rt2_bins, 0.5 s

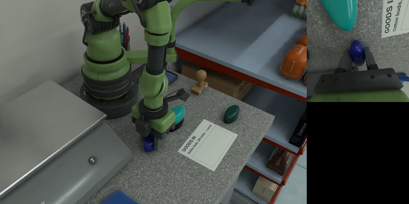R 199 112 29, 0 0 -100, 71 70 0, 35. Camera 675 56 578, -74 9 -66, 11 99 0

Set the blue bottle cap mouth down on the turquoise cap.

0 95 161 169 128 128 128 182
